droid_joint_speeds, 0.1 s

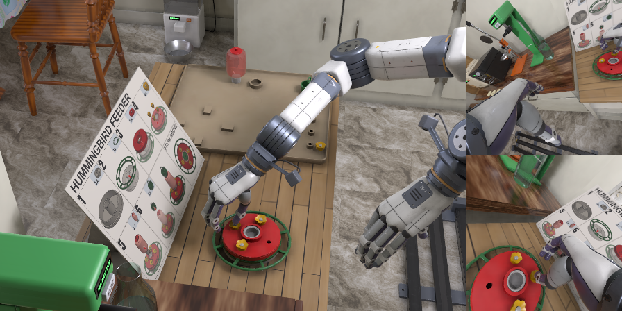R joints 48 52 -58 95 39 -51 38, 638 -278 63, 14 1 -99, 98 12 14, 34, tips 15 22 124, 24 71 125, 6 71 126, -10 41 66, -21 39 60. L joints 105 31 -91 126 -113 91 -85, 456 47 273, 0 0 -100, -100 0 0, 96, tips 15 12 123, 21 -106 124, 4 -106 125, -13 -107 122, -28 -104 102. Torso joints 738. Base. Camera 958 630 1099, -26 -70 -66, -94 35 0

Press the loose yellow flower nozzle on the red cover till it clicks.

[-0.03, -0.02, -0.01, -0.05, -0.03, 0.05, -0.01, 0.66, 0.000, 0.000, 0.000, 0.000, 0.000, 0.000, 0.000, 0.000, 0.000, 0.000, 0.000, 0.000, 0.000, 0.000, 0.000, 0.00, 0.00, 0.00, -0.01, 0.00, 0.00, 0.00, 0.00, 0.000, 0.000, 0.000, 0.000, 0.000, 0.000, 0.000, 0.000, 0.000, 0.000, 0.000, 0.000, 0.000, 0.000, 0.000, -0.001, 0.000, 0.000, 0.00]
